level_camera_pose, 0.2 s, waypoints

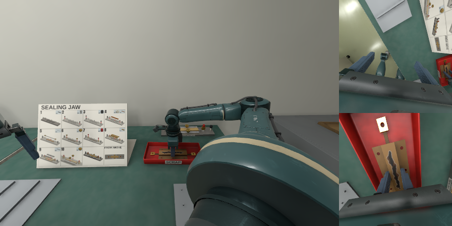R 18 457 431, 1 100 0, 1 0 100, 28. L -378 223 156, 0 100 0, 63 0 78, 110. Base. Head -51 28. Camera 1310, 0 47 88, 100 0 0
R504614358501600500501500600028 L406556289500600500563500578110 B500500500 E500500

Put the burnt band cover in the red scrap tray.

R504614358501600500501500600039
